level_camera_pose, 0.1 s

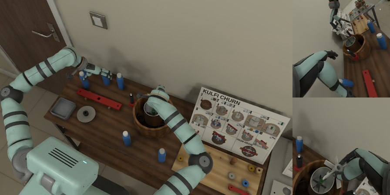R 6 1068 625, -24 96 12, 46 1 89, 10, tips 13 25 104, 13 56 105, 6 38 53. L -278 1059 724, 0 100 0, -100 0 -5, 81, tips 13 26 94, 18 -105 94, 4 -105 95. Base. Camera 1352, -3 86 50, 100 4 0
R501767406476596512546501589010t500500500i500500500m500500500 L430765431500600500400500495081t500500500i500500500m500500500 B500500500

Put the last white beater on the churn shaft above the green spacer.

R498770410475596512543500590000t501510497i501490497
